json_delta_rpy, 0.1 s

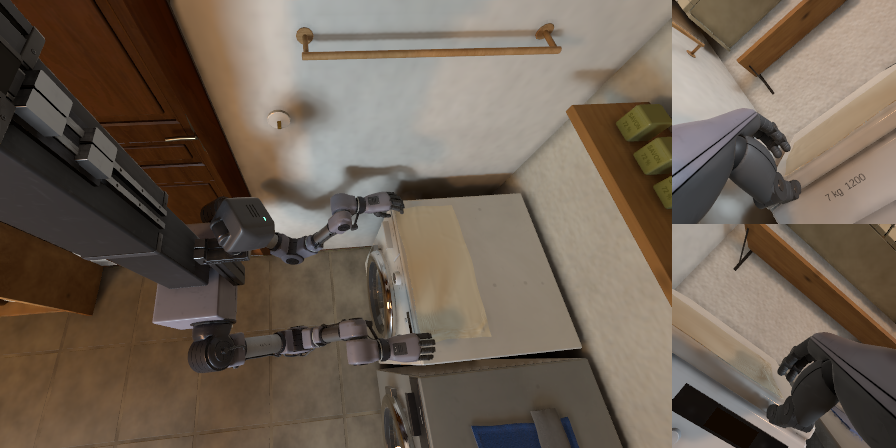R 675 -252 866, 71 0 -71, 71 -1 71, 42, tips 15 19 124, 23 75 125, 5 76 126, -13 76 122, -34 76 110. L 674 211 868, 70 0 -71, -71 1 -70, 40, tips 15 -19 124, 23 -74 125, 5 -75 125, -13 -75 122, -34 -75 109. Base. Camera 350 -278 1896, 8 41 -91, 99 -11 4

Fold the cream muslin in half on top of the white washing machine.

{"right": {"position": {"x": 1.0, "y": -0.1, "z": -6.8}, "grip": 0.49}, "left": {"position": {"x": 1.0, "y": 0.1, "z": -6.6}, "grip": 0.44}}
